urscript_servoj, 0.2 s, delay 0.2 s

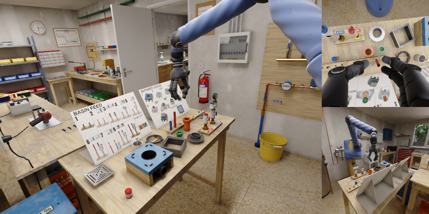R joints 2 134 -42 91 -52 52 59, 400 -902 243, -2 16 -99, 87 49 6, 33, tips 0 -28 177, 15 27 178, -15 27 178. Torso joints 637. Base. Camera 639 89 560, -10 -93 -35, -99 14 -7
servoj([0.0340, 2.3356, -0.7325, 1.5961, -0.9021, 0.9041, 1.0250])
rq_move(200)
set_thumb([0.000, -0.028, 0.177])
set_index([0.015, 0.027, 0.178])
set_middle([-0.015, 0.027, 0.178])
set_torso([0.637])
set_base([0.000, 0.000, 0.0000])

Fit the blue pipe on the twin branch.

servoj([-0.1178, 2.3079, -0.6568, 1.5694, -0.7695, 0.8871, 0.7228])
set_index([0.015, 0.028, 0.178])
set_middle([-0.015, 0.028, 0.178])
set_base([0.000, 0.000, 0.0001])
